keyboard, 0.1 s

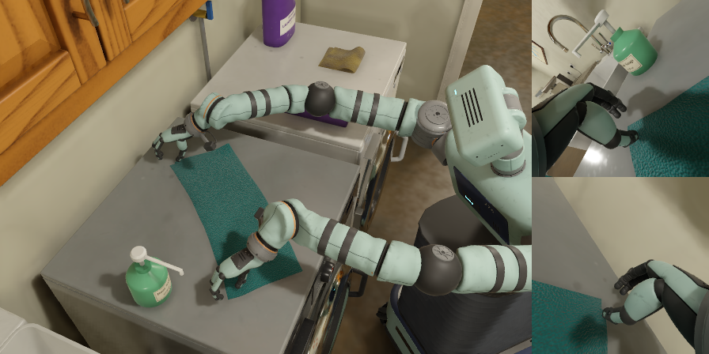R -284 867 921, -27 96 1, -96 -27 1, 33, tips 12 16 105, 18 62 105, 3 62 105. L -103 868 517, -19 97 -12, 83 22 51, 33, tips 13 -17 104, 18 -63 105, 3 -62 105. Camera 892, -2 72 69, 100 3 0

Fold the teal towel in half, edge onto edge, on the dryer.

R> s1
